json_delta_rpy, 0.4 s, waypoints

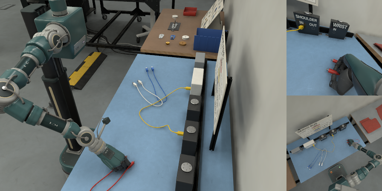R 460 -427 -4, 16 33 -93, 91 -42 1, 2, tips 17 34 106, 19 59 108, 6 43 74, -10 40 66, -21 39 59. Base. Camera 712 -976 845, -20 75 -63, 97 24 -3

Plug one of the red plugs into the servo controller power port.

{"arm": {"position": {"x": 0.5, "y": 0.6, "z": -2.1}, "rotation": {"roll": 0.1, "pitch": 0.0, "yaw": 0.0}, "grip": 0.00, "thumb": {"thumb_x": 2.0, "thumb_y": 14.5, "thumb_z": -8.7}, "index": {"index_x": 2.9, "index_y": -14.4, "index_z": -9.9}, "middle": {"middle_x": 0.0, "middle_y": 0.0, "middle_z": -3.0}, "ring": {"ring_x": 0.0, "ring_y": 0.0, "ring_z": -3.0}, "little": {"little_x": 1.0, "little_y": 0.0, "little_z": -3.0}}}
